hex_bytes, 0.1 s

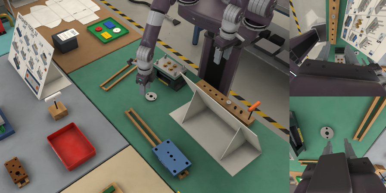R 4 1020 978, 1 100 1, -45 1 -89, 40. L 345 833 990, -1 100 -1, -82 -1 -57, 47. Base. Camera 1974, 0 74 67, 100 0 0

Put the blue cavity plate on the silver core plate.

7E487F8257FC7F76D38707E87E47DE8138157B877F800800800
